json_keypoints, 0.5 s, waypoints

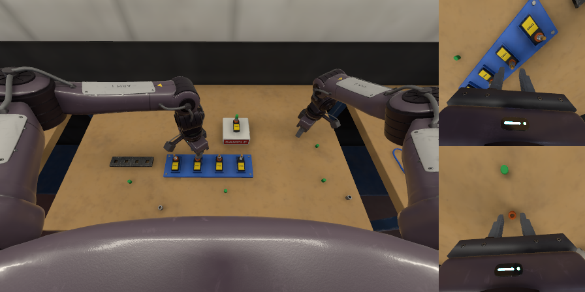R 590 -376 30, 0 0 -100, -71 71 0, 35. L 451 88 98, 0 0 -100, 78 63 0, 32. Base. Head 0 60. Camera 125 -1 702, 50 0 -86, 0 -100 0
{"right": {"points": [590.6, -375.4, 150.0, 609.6, -395.4, 30.0, 570.6, -356.4, 30.0]}, "left": {"points": [450.1, 87.4, 217.8, 470.8, 104.3, 97.9, 430.2, 71.4, 97.7]}, "base": [0.0, 0.0, 0.000], "head": [0.001, 1.039]}

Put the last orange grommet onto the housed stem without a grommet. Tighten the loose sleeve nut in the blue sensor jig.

{"right": {"points": [590.0, -373.3, 151.3, 609.1, -393.3, 31.3, 570.1, -354.3, 31.3]}, "left": {"points": [450.3, 89.3, 217.2, 471.0, 106.2, 97.3, 430.4, 73.3, 97.1]}, "base": [0.1, 0.0, 0.000], "head": [0.003, 1.038]}
